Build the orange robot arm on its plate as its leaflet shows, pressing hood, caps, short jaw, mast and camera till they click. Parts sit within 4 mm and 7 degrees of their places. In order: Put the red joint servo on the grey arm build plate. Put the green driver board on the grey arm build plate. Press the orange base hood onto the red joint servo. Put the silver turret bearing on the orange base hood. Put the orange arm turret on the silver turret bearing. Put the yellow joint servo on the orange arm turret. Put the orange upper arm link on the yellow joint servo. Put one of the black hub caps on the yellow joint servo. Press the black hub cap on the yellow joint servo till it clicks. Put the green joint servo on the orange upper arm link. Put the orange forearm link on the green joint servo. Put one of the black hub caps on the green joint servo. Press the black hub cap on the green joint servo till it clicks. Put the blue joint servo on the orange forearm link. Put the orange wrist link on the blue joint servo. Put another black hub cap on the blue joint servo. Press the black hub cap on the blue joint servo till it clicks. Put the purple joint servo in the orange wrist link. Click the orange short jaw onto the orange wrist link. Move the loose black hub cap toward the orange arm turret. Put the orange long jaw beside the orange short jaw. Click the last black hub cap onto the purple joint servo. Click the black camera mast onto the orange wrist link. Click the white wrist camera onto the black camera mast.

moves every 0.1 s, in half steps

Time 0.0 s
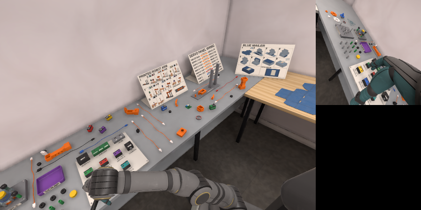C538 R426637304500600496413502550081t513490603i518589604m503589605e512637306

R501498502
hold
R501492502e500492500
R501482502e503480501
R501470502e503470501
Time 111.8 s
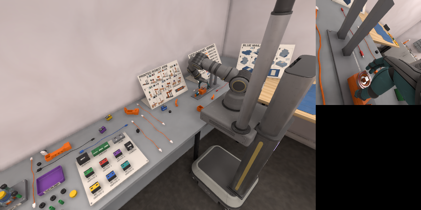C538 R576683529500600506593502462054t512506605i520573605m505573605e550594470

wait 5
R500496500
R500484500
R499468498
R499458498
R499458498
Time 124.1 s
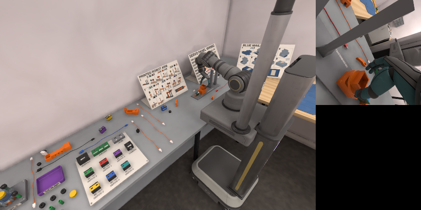C538 R577674529475595482561501421054t513506605i520573606m506573605e569600487

R506458506
R506470505
hold
hold
hold
R500492500495484497500t500502500i500498500m500497500
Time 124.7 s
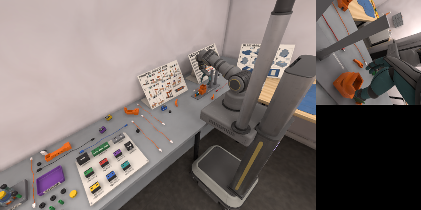C538 R578669530475595482561501421054t513506605i520573606m506573605e570597487

R498484501491470497500t500503500i500499500m500498500
R498478501487458498500t500510500i499496500m500495499
R498476501487456498500t500501500i499500500m500499500
R500476500485456498500t500507499i500496499m500496499
R500476500487456498500t500497500i501500500m500501500
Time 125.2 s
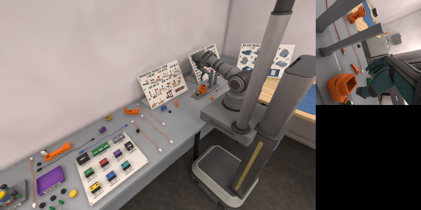C538 R578665530483594469579494439046t513511605i519570606m506569605e567598486

R498476501487456500500
R498474501487456500500i500501500
R498474501485456500500
R498474501486456502500
R496474501488456502500
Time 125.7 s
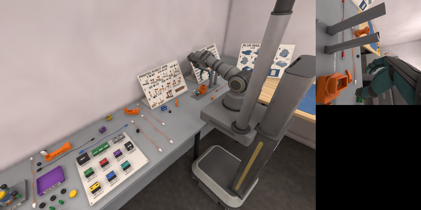C538 R579659529497589455596489473048t513509605i520570605m506570605e563597483

R496474501488456502500
R496474501488456502500
R496474501487458504500e477478472
R496474501487458506500
R494474502489456505500
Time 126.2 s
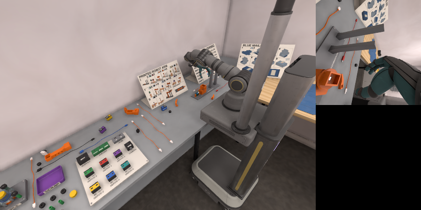C538 R579653530512584448599491508048t513509605i520570605m506570605e558591477

R495474504489456505500
R495474504489456505500
R495474504487456506500
R494474502489456505500
R492476502490456507500
